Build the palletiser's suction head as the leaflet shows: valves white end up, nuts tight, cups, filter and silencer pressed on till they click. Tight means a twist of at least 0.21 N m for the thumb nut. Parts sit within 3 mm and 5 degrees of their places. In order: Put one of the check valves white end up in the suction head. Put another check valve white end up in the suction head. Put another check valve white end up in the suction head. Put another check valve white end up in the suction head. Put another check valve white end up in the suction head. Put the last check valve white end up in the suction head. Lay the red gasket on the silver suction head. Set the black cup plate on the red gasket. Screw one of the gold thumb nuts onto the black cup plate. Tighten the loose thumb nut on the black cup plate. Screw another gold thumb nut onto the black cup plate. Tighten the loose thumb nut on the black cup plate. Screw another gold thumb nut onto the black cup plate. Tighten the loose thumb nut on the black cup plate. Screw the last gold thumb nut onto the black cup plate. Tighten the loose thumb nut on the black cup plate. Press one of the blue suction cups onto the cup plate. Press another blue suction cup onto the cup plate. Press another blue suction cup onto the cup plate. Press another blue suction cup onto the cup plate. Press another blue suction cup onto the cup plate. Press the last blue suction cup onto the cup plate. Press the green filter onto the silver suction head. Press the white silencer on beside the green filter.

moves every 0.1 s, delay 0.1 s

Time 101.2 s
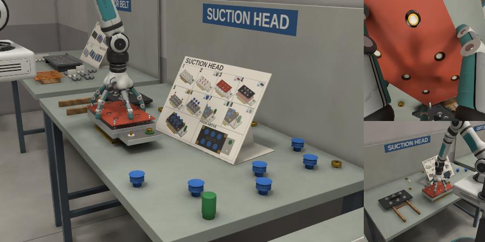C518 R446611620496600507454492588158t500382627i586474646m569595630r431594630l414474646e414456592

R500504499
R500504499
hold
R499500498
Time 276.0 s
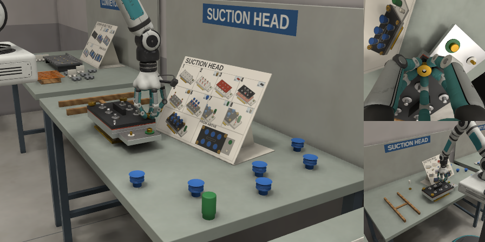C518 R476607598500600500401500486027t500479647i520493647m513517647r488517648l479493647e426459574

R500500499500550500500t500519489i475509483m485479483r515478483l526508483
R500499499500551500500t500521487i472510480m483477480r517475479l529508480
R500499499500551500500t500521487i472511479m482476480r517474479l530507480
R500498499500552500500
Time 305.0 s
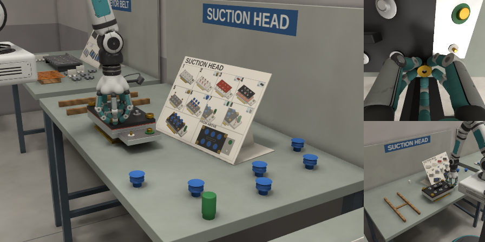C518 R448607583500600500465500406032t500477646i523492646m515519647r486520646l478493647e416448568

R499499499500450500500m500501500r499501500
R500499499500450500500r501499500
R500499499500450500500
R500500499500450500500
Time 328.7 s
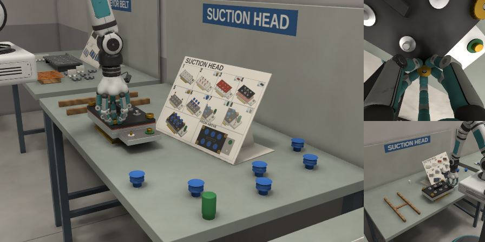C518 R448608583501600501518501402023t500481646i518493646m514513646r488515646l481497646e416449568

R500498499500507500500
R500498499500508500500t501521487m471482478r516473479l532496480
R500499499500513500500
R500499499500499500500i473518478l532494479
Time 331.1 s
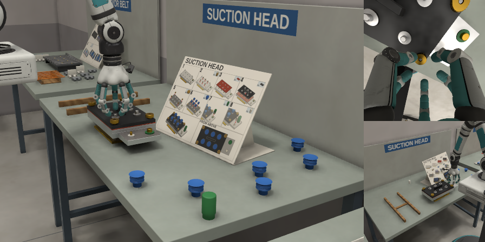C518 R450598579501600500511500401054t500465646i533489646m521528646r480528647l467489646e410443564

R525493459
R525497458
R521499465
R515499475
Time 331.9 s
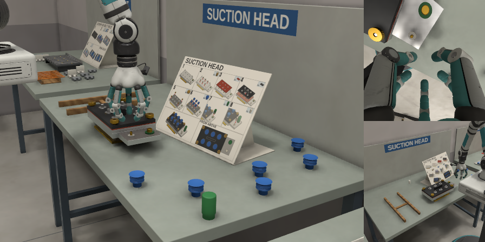C518 R463595557500600500511500401055t500464646i534489646m521529646r479529647l466489646e413444551

hold
B504497500
B512490500
B522481500
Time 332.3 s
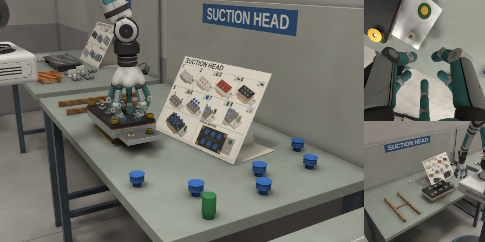C518 R465595557501600500511500401055t500464646i534489646m521529646r479529647l466489646e416444551

R503501499 B531473500
B538467499
B542462499
B545460499
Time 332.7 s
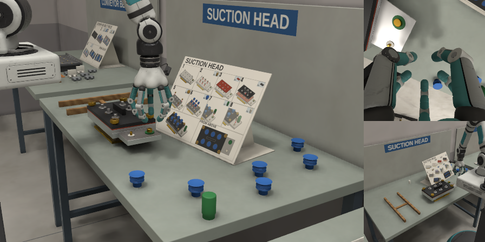C518 R484595554500600500511500401055t500464646i534489646m521529646r479529647l466489646e431444548

B546459500
B545461500
B542464499
B536469499
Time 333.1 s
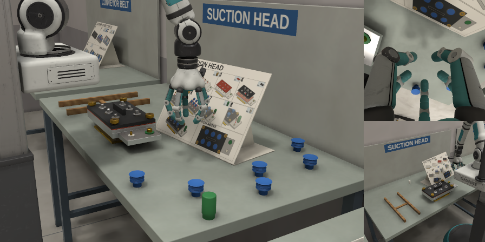C518 R511595549500600500511500401055t500464646i534489646m521529646r479529647l466489646e457444544

B528475500
B520483500
B510491500
hold
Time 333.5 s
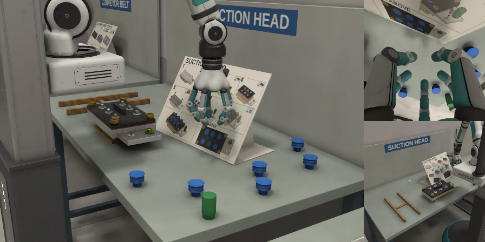C518 R526595546500600500510500401055t500464646i534489646m521529646r479529647l466489646e474444541

hold
hold
hold
hold
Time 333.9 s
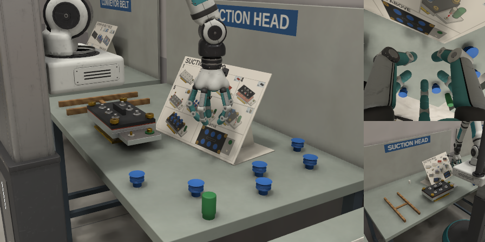C518 R525595547500600500511500401055t500464646i534489646m521529646r479529647l466489646e475444541

hold
hold
R500500498
R506502493
R514506487
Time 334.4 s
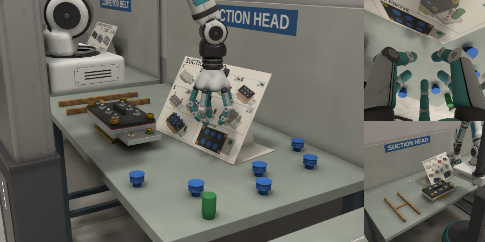C518 R525595546500600500511500401055t500464646i534489646m521529646r479529647l466489646e476444541

R524511478
R533514471
R538516468
R539518468500499500500
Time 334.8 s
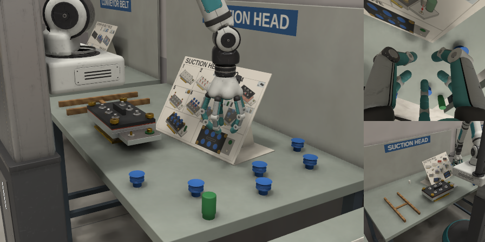C518 R538601536500600500511500401055t500464646i534489646m521529646r479529647l466489646e487452534

R539519473
R536519479
R528515487
R519511494
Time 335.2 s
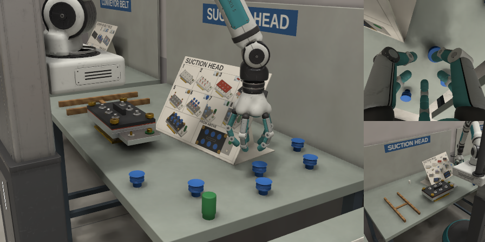C518 R555610525499600501511501401055t500464646i534489646m521529646r479529647l466489646e498464529

R509505498
hold
hold
R499499500
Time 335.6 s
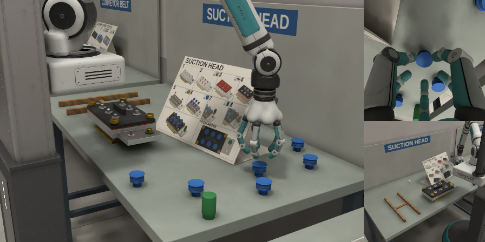C518 R558612524500600500511500401055t500464646i534489646m521529646r479529647l466489646e500466529

hold
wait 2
R499498500
hold
hold
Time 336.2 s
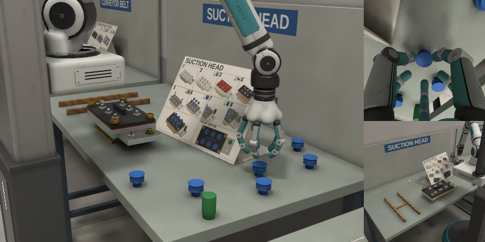C518 R558612524500600500511500401055t500464646i534489646m521529646r479529647l466489646e500466529

hold
R499506501
R499514501
R499520501
R499522500
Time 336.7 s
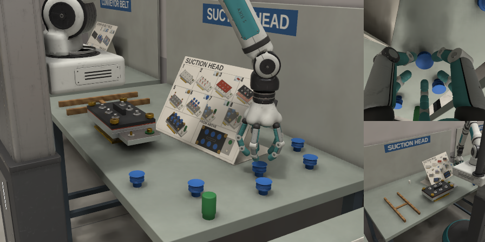C518 R559615524500600500511500401055t500464646i534489646m521529646r479529647l466489646e501468529

R499518500
R499512500
R498506500
R499501500
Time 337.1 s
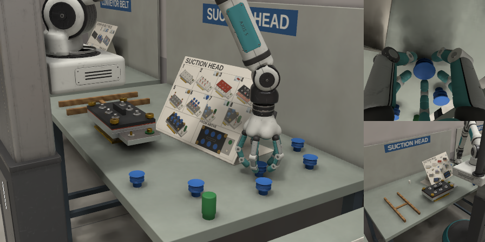C518 R559623524500600500511500401055t500464646i534489646m521529646r479529647l466489646e505474529

hold
hold
Rt500501500i499500500m499499500r501498500l501501500
R499499500499499500500t500504500i496501500m497497500r503496500l504502500
hold
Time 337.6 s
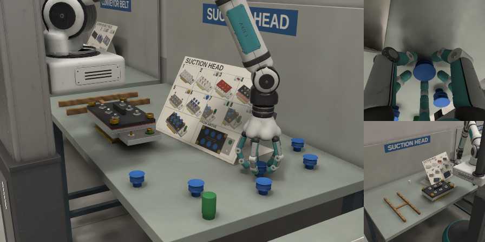C518 R559624524500600500512500401054t500465646i533489646m521529646r480528647l466489646e505474529

R499499500500499500500t500504500i496502500m498496500r503496500l505501500
Rt500504500i496502500m498496500r503496500l505501500
R499499500500499500500t500504500i496502500m498496500r503496500l505501500
Rt500504500i496501500m497496500r503496500l505501500
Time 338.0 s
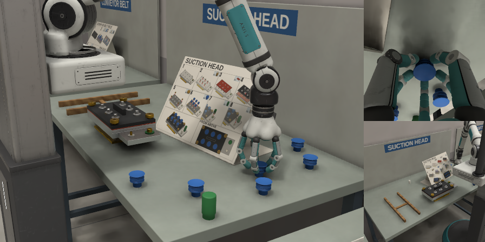C518 R559623524500600500513500401043t500470646i528491646m518524646r483523647l472491647e505474529

R499499500500499499500t500504500i496501500m497496500r503496500l505502500
R499498500t500502500i498500500m497496500r500499500l502501500
R499494500t500502499i497501499m498498499r502496498l503501498
R498487500t500504498i494502497m496495497r504493496l507502496
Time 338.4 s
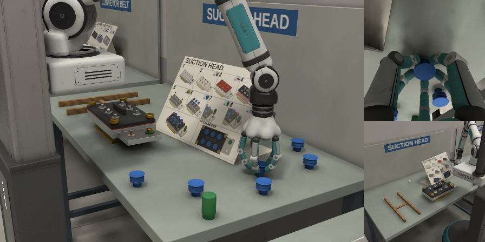C518 R558623524500600500514499401038t500473647i526492647m516522647r484522647l474492647e505474529

R495478501500501500500l507502497
R483468505500498500500r504495497
R468461510500494501500l506502498
R457461516500493501500m497496498
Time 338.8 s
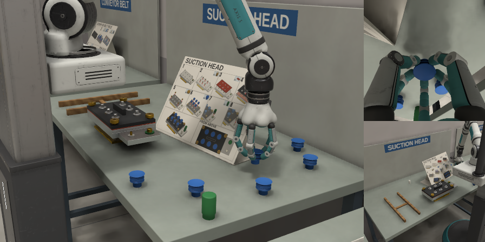C518 R553612526501600500517499401036t500473646i525492646m516521646r485520646l476492646e500466530

R452466521500492500500l505502498
R450473526500491500500
R450479531500491501500
R453485537500491501500
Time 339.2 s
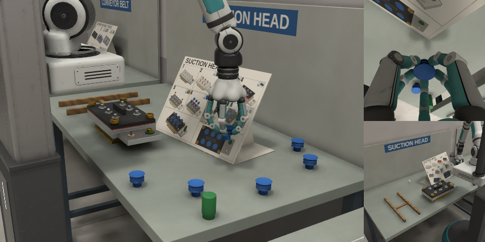C518 R533598536501600499529499404036t500474646i525492646m516521646r485520646l476492646e483449535

R455490542501490501500
R458494546501490501500i497501499r503497499
R460497548500490501500
R461499549500489501500
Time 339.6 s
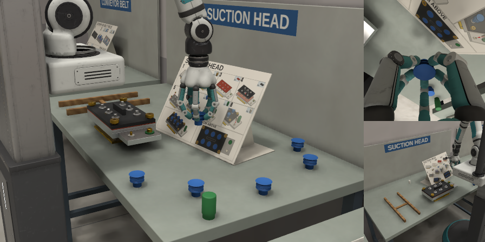C518 R514594556501600499543499410035t500474646i524492646m516521646r486520646l476492646e470441544

R462499550501489500500
R462499549501489500500
R461498548501489501500
R460496547501489501500
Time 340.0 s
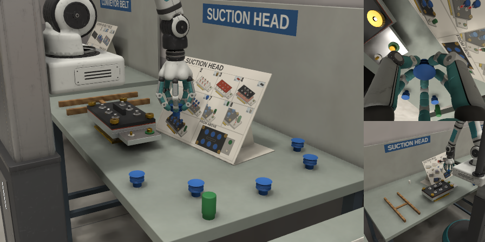C518 R497594578501600498558498418035t500474646i525492646m516521646r486520646l476492646e462439554

R458494546501490501500
R457492546501490501500
R458492546501490501500
R459491546501491501500
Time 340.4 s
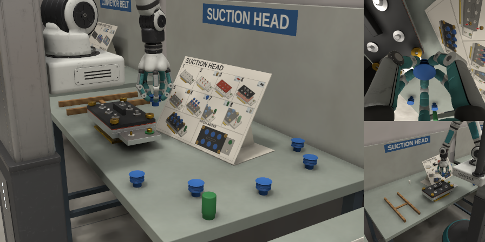C518 R479591599501600498570498429035t500474646i525492646m516521646r486520646l476492646e452438562

R460491547501493501500
R460491548501493502500
R461492548501494502500
R463494547501494501500r502497499l506501498
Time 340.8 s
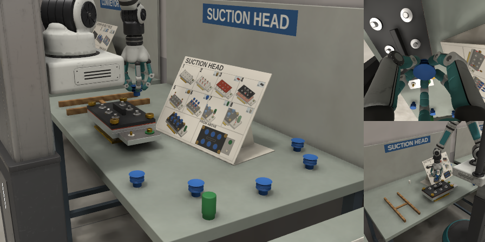C518 R459587623501600499578499438035t500474646i525492646m516521646r486520646l476492646e441439571

R466497543501495501500
R474503533501497501500
R484507521
R493506509
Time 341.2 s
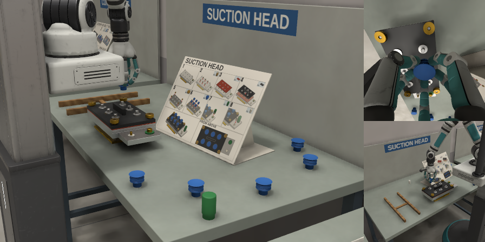C518 R448588638501600499582499442036t500474646i525492646m516521646r486520647l476492646e437443579

hold
R500499499
hold
hold
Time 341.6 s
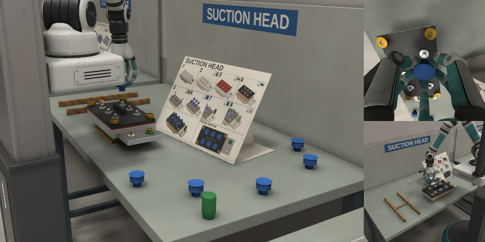C518 R448589638500600500582500442036t500474646i525492646m516521646r486520647l476492646e437443580

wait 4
R501505497
R501511496
R500517497501500500500
R500519498501501500500
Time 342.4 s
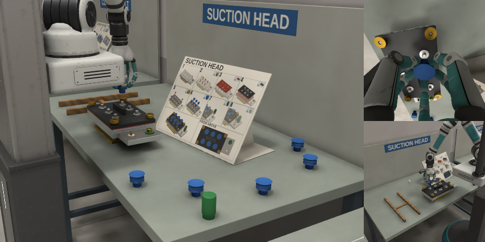C518 R448592638500600500582500442036t500474646i525492646m516521646r486520647l476492646e438444582

R500515499500508500500
R500509499500515500500m496495497l505501498
R500504499501518500500
R500503499501518500500
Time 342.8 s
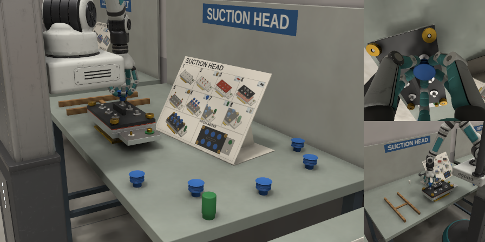C518 R448599638500600500574500433035t500474646i525492646m516521646r486520647l476492646e439448587

R499503499500518500500
R499503499500518500500
R500503499500518500500
R500503499500517500500
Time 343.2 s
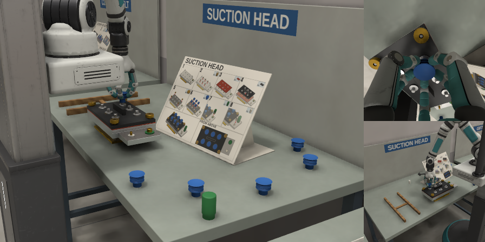C518 R448600638500600500553500415035t500474646i525492646m515520646r485520647l476491646e439449588

R500502499500510500500
hold
hold
R500500499t500506498i494502498m496494497r505494497l508502497
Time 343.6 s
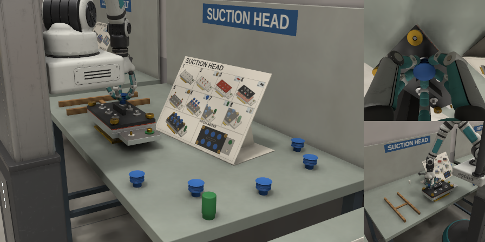C518 R448601638500600500538500408036t500473646i525492646m515521646r485521647l476491647e439449589

R500501499t500511495i487504494m492489493r509488493l515505493
R500502499t500516492i480507489m487483489r513482488l521507488
R500503498i480507489l521507488
R500505498i480506490r513482488
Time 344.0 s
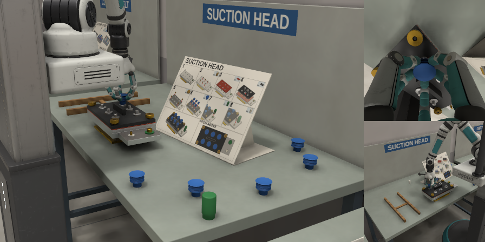C518 R448602638500600500538500408035t500474646i525492645m515520645r486520646l476492646e439450590

R500506498
R500508498
R500509498
hold
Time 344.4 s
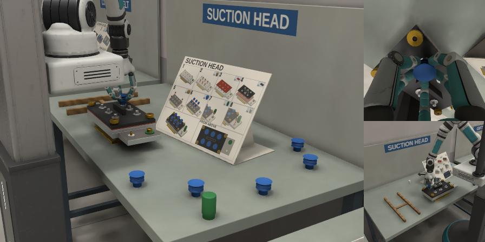C518 R448603638500600500538500408034t500475645i525492645m515520645r486520646l476492646e439450590

R501508499
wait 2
R501504498
R501500498
R500498498
R500497499
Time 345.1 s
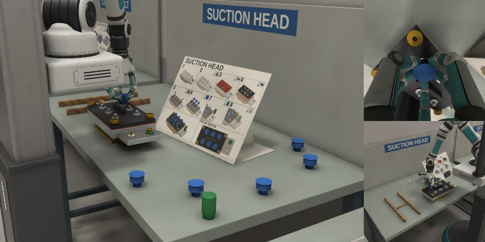C518 R448602638500600500539500408035t500475645i524492645m515521645r486520646l476492646e439450590

R501496499i480506489l521507489
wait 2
Rt500507497i489503495m494491495r507490495l511504495
R500496499t500500499i499500500m500499500r500499500l501500500
Rt500499500i501500500m500501500r500501500l499500500
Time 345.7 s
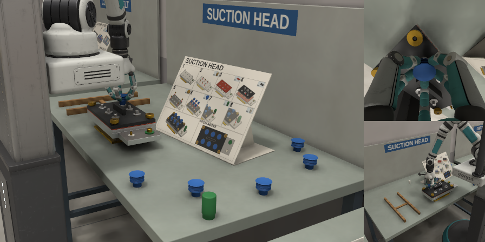C518 R448602638500600500539500408035t500474646i525492646m515521645r485521646l476492646e439450589

Rm500501500
R500497499t500500499i500500499m500500499r500500499l500500499
Rt500499499i501500499m501500499r500500499l500500499
Rt500495500i505498500m503504500r497503499l496498499
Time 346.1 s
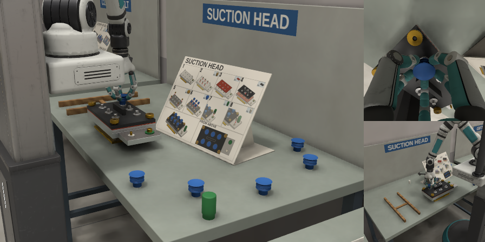C518 R448601638500600500539500408040t500472646i526492646m516522646r484523647l473491647e439449589

Rt500494501m504505501r495506500l494498500
Rt500496501i504498501m503504501r496505500
R500497498i503499501
R500487498t500498500i503499500m502503500r499502500l497499500
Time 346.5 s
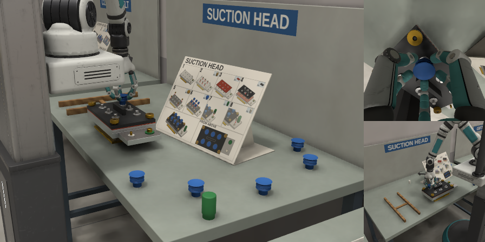C518 R448601638500600500539500408050t500467646i531490646m519526646r480527646l468490646e439449589

R503475497t500498500i503499500
R514466494500499500500t500498500r499501500
R527463489500498500500
R541464485500497500500
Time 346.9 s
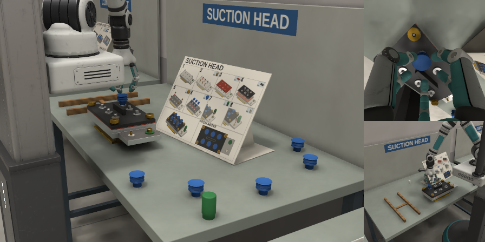C518 R450592637500600500539500408055t500465646i534489646m521529646r479529646l466489646e439444581

R551468482500497500500
R555471481500497499500
R556473481499497499500
R556473481499497499500
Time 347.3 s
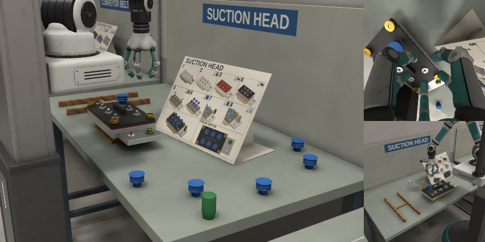C518 R471577629500600501543501410056t500464646i534489646m521529646r479529646l466489646e444438567

R557472480500497499500
R557472480500496500500
R557473481499496500500
R558475482499496499500
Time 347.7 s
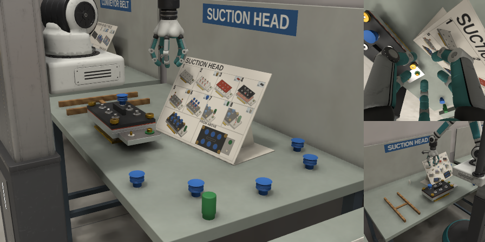C518 R496565621499600501548501412056t500464646i534489646m521529646r479529646l465489646e448436559

R559477483499495499500
R560482483499495499500
R561488484500496499500
R562495485500496499500
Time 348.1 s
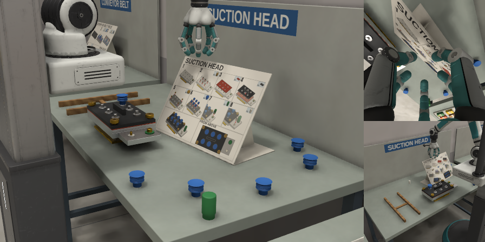C518 R522556613499600500554500416056t500464646i534489646m521529646r479529646l465489646e456438558

R563502484500496499500
R562509484500496499500
R560515483500496499500
R557522481500496499500
